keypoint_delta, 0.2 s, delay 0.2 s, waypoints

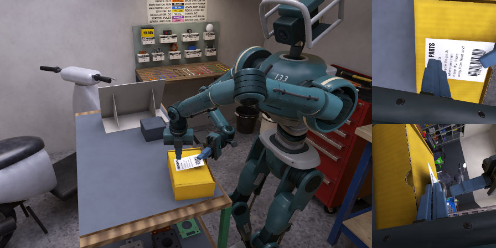R 64 649 874, -64 10 -76, -14 -99 -2, 0. L -25 621 849, 0 100 9, 100 0 0, 0. Base. Camera 1596, 0 49 87, 100 -1 0

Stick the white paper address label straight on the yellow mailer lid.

R500500500501504500499495500 L500503499501499501501499502 B500500500
